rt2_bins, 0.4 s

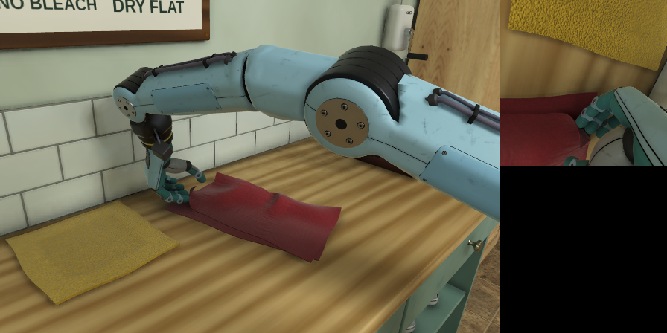R 835 -533 924, -64 -49 -59, 66 5 -75, 38, tips 15 20 124, 21 73 126, 4 73 126, -13 74 122, -28 76 109. Camera 710 195 1285, 0 -92 -39, -100 -2 3

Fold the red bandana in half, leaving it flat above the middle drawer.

0 150 142 137 127 113 130 155 128 128 128 128 128 128 128 128 128 128 128 128 128 128 128
